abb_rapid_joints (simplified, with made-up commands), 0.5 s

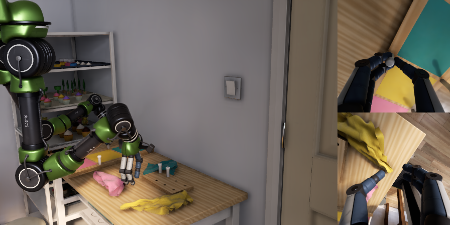R joints 43 -9 138 41 -110 126, 339 -365 924, 0 0 -100, -84 -54 0, 38, tips 0 -28 145, 12 27 146, -12 27 147. L joints 17 15 93 -145 92 -75, 591 318 840, 10 11 -99, 47 -88 -5, 0, tips 0 6 145, 12 -12 146, -12 -5 146. Torso joints 599. Base. Camera -204 -1303 1383, 59 78 -21, 80 -60 -3
T_ROB_R: MoveAbsJ [42.6,-9.2,137.6,41.4,-110.4,126.1], v10, fine, tool0;
T_ROB_R: g_MoveTo 38.1;
T_ROB_R: Set_thumb [0.0,-28.0,145.4];
T_ROB_R: Set_index [11.5,27.3,146.2];
T_ROB_R: Set_middle [-11.5,27.2,146.5];
T_ROB_L: MoveAbsJ [16.7,15.4,93.4,-145.0,92.3,-75.4], v10, fine, tool0;
T_ROB_L: g_MoveTo 0.0;
T_ROB_L: Set_thumb [0.0,6.5,144.7];
T_ROB_L: Set_index [11.5,-11.9,146.0];
T_ROB_L: Set_middle [-11.5,-5.0,145.8];
Set_torso [599.4];
Set_base [0.0,0.0,0.0];

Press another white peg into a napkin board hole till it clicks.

T_ROB_R: MoveAbsJ [42.5,-9.1,137.5,41.3,-110.4,126.1], v10, fine, tool0;
T_ROB_R: Set_thumb [0.0,-27.9,145.4];
T_ROB_R: Set_index [11.5,27.2,146.2];
T_ROB_R: Set_middle [-11.5,26.5,146.6];
T_ROB_L: MoveAbsJ [16.6,15.5,92.3,-145.0,91.6,-75.9], v10, fine, tool0;
T_ROB_L: Set_thumb [0.0,0.3,142.7];
T_ROB_L: Set_index [11.5,-4.1,142.9];
T_ROB_L: Set_middle [-11.5,-4.1,145.4];
Set_base [-0.1,0.0,0.0];
